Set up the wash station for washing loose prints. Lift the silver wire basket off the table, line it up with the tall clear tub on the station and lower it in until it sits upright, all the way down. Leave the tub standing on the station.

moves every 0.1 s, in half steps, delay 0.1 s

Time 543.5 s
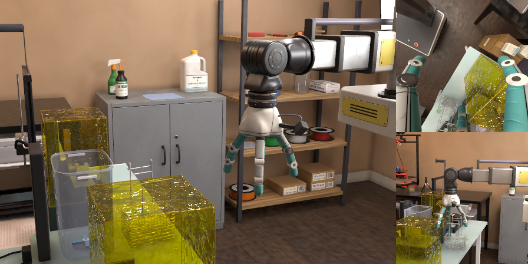C514 R530583487500600500406500465142t500418647i571541647m429541647e551521502

hold
R493500508497502501500t500504500i497498500m503498500
R480500523496506507500t500507500i494497500m506497500
R465498543492510512500t500510500i492495500m508495500
R451496560487514515500t500505501i495497502m505497502
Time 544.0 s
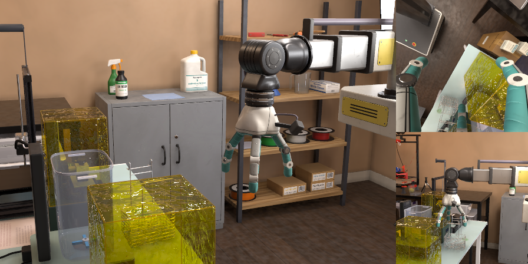C514 R528583490497600498406496467136t500424647i566538647m434538647e551521504

R441494573484516518500t500515503i479488504m521488504
R435492578483516520500t500498499i499500499m501500499
R436488580481518519500t500499499i502501498m498501498
R436486580481518519500t500496499i504502498m496502498
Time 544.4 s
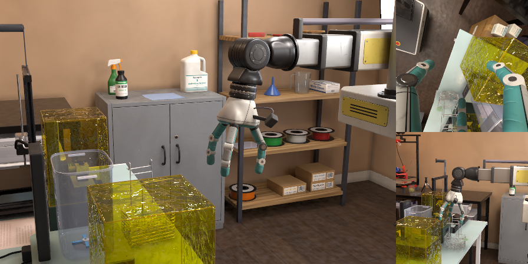C514 R515582504484598487404481479115t500431648i555532649m445532649e548521521

R436484582479518519500t500517501i480488500m520488500
R436482580479518519500t500501499i501501499m499501499
R436478580479516519500
R438476581479516519500
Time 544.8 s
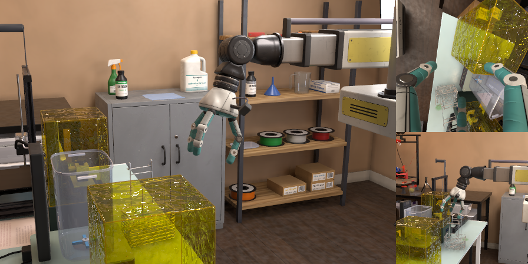C514 R501578521469592476406467496106t500436648i552530648m448530648e545521540

R440474582478516516500
R442472582478516516500
R442470582478516516500
R444468583478514516500
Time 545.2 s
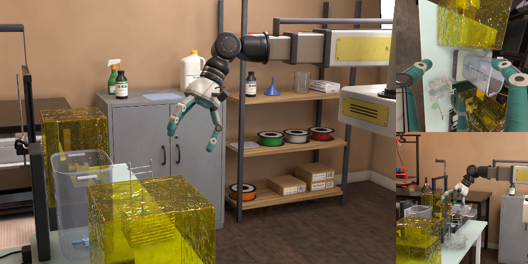C514 R488572538456583466410457512123t500430646i560535647m440535647e541521559

R446468583477514514500
R446466583477514514500
R448464582475514513500
R450462583475512513500
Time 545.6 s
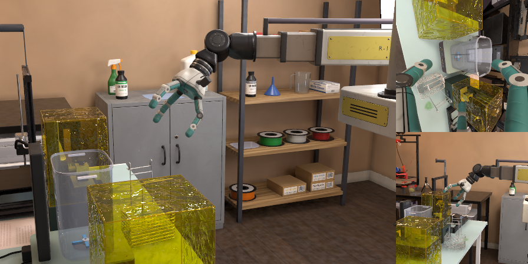C514 R477565555444572458417452529123t500430646i560535647m440535647e537521577

R453462581475510513500
R455462580477510512500
R463466570480510510500
R470470560482508509500
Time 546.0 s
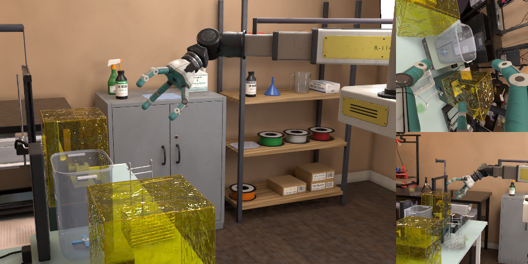C514 R467557572436559451424452543123t500430646i560535647m440535647e532521595

R477474545485506508500
R483482534490504505500
R491490520495502503500
R497494510
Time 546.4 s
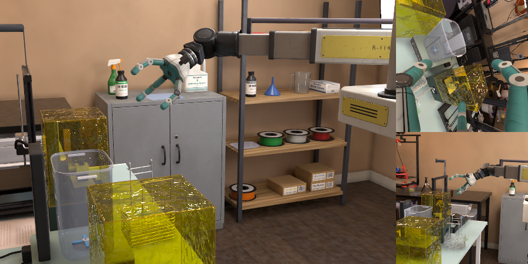C514 R462553581431551448427453550123t500430646i560535647m440535647e529521605

hold
R500498500500500500500
hold
R500502500
R501512498e501512498
R501524498e500526500
